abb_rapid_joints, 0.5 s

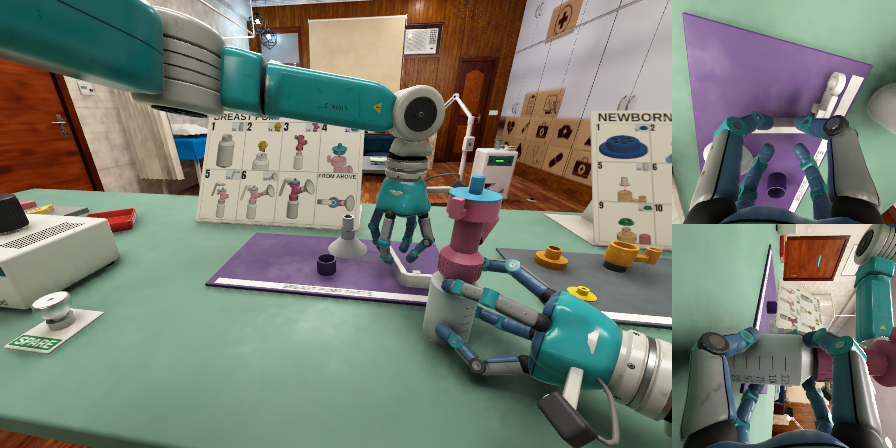R joints 25 12 -38 85 103 -37 -33, 438 79 56, 18 98 -5, 70 -9 71, 64, tips 0 -43 122, 35 0 123, 0 35 123, -41 0 122. L joints 72 41 -73 79 -98 82 -43, 527 196 39, -1 0 -100, -7 -100 0, 35, tips 0 24 123, 24 0 123, 0 -25 123, -24 0 123. Torso joints 452. Base. Head 36 23. Camera 152 54 255, 75 53 -39, 58 -81 0
T_ROB_R: MoveAbsJ [25.2,12.3,-38.2,84.6,103.0,-37.1,-33.1], vmax, fine, tool0;
T_ROB_R: g_MoveTo 64.0;
T_ROB_R: Set_thumb [0.0,-42.8,122.3];
T_ROB_R: Set_index [35.1,0.0,122.9];
T_ROB_R: Set_middle [0.0,34.5,122.8];
T_ROB_R: Set_ring [-41.2,0.0,122.3];
T_ROB_L: MoveAbsJ [72.1,41.0,-73.1,78.6,-98.1,81.7,-42.9], vmax, fine, tool0;
T_ROB_L: g_MoveTo 35.4;
T_ROB_L: Set_thumb [0.0,24.1,122.6];
T_ROB_L: Set_index [24.3,0.0,123.2];
T_ROB_L: Set_middle [0.0,-24.7,122.9];
T_ROB_L: Set_ring [-24.4,0.0,123.2];
Set_torso [451.5];
Set_base [0.0,0.0,0.0];
Set_head [35.5,23.0];

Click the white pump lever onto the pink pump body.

T_ROB_R: MoveAbsJ [25.1,12.2,-38.2,84.5,103.2,-37.2,-33.4], vmax, fine, tool0;
T_ROB_R: g_MoveTo 49.2;
T_ROB_R: Set_thumb [0.0,-29.4,120.3];
T_ROB_R: Set_index [12.2,6.0,115.8];
T_ROB_R: Set_middle [7.5,11.6,114.8];
T_ROB_R: Set_ring [-22.2,8.0,118.3];
T_ROB_L: MoveAbsJ [70.4,39.4,-74.1,76.3,-99.6,79.5,-43.7], vmax, fine, tool0;
T_ROB_L: g_MoveTo 34.6;
T_ROB_L: Set_thumb [0.0,23.2,122.6];
T_ROB_L: Set_index [22.2,0.0,123.3];
T_ROB_L: Set_middle [0.0,-23.3,122.9];
T_ROB_L: Set_ring [-22.6,0.0,123.3];
Set_head [35.4,23.0];
